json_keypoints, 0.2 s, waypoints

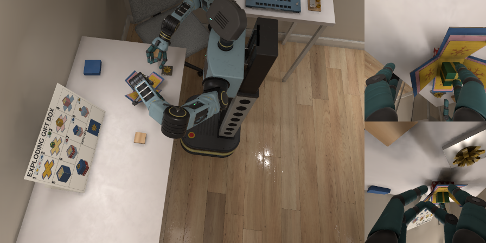R 404 -49 877, 40 64 -65, -85 53 -1, 37, tips 18 -2 129, 19 51 131, -19 6 129, -19 -6 129. L 374 158 884, -12 -22 -97, 85 -52 1, 112, tips 18 66 131, 19 -66 131, -19 -66 131, -19 66 131. Base. Camera 171 764 2118, 2 -37 -93, -99 -12 2
{"right": {"points": [355.3, -125.5, 955.4, 428.3, -64.0, 877.2, 379.4, -33.7, 876.5], "thumb": [18.2, -2.5, 128.6], "index": [18.6, 51.2, 131.1], "middle": [-18.6, 6.3, 129.0], "ring": [-18.6, -6.1, 128.9]}, "left": {"points": [388.0, 184.6, 1000.0, 429.9, 123.8, 884.8, 317.6, 192.7, 882.9], "thumb": [18.3, 65.6, 130.7], "index": [18.6, -65.9, 130.7], "middle": [-18.6, -66.0, 130.9], "ring": [-18.6, 65.9, 131.3]}, "base": [0.0, 0.0, 0.000]}

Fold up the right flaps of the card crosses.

{"right": {"points": [357.8, -115.4, 938.2, 430.9, -54.2, 859.9, 381.9, -23.7, 859.2], "thumb": [18.2, -2.5, 128.9], "index": [18.6, 51.2, 131.0], "middle": [-18.6, 1.4, 126.7], "ring": [-18.6, -1.6, 127.2]}, "left": {"points": [388.6, 183.6, 997.4, 429.1, 124.0, 881.2, 317.2, 192.9, 881.1], "thumb": [18.0, 65.6, 131.0], "index": [18.6, -65.8, 130.8], "middle": [-18.6, -65.9, 131.0], "ring": [-18.6, 59.9, 132.7]}, "base": [-0.2, 0.2, 0.000]}
